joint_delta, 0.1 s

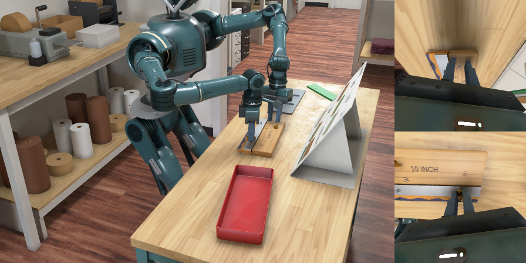R joints 82 48 -83 101 -95 92 29, 468 -218 48, 0 0 -100, 41 -91 0, 13. L joints 106 9 -118 85 -67 55 150, 480 -32 38, 3 -21 -98, 99 -10 5, 22. Torso joints 360. Base. Camera 991 -1452 760, -46 76 -46, 86 50 -3

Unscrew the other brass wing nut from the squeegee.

R500499500498500500499487 L497498496500496497501501 B500500500
